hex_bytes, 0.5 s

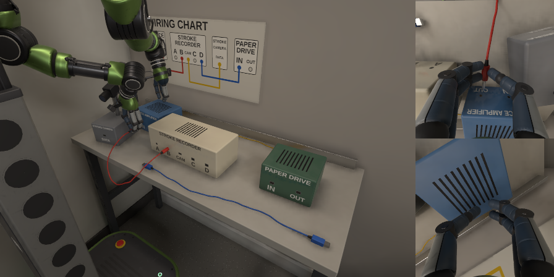R -211 420 1060, -7 96 28, -48 -28 83, 13, tips 0 -16 145, 12 15 147, -12 15 147. L -309 479 882, 0 100 -1, -76 0 65, 6, tips 0 13 144, 12 -10 145, -12 -10 145. Base. Camera 561, -1 52 86, 100 2 0

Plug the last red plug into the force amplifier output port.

7FE7E191A800800800E458008008008008008008008008007417E78BF800800800FFF800800800800800800800800800800800800
